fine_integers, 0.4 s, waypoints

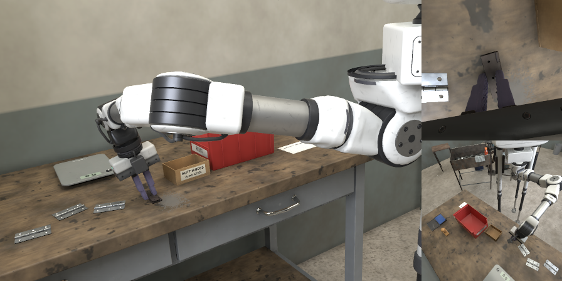R 779 -113 16, -17 -16 -97, -69 -69 23, 14. Camera 342 683 413, 29 -91 -29, -96 -28 -9
77903,-11319,1646,26969,-11209,-1332,1448

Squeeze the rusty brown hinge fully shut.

77838,-11271,1371,27812,-11567,-748,1435
